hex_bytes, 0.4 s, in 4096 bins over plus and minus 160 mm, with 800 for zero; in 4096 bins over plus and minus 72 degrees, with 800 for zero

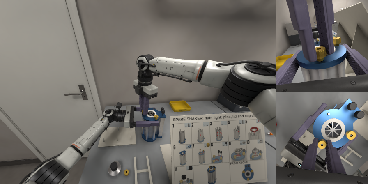R 32 339 398, 0 100 0, 56 0 -83, 20. L 95 374 398, 100 0 1, 1 0 -100, 100. Base. Camera 538, 0 48 88, 100 0 0

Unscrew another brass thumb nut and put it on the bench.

8008018008088082A5EB88008008008008008004AE800800800
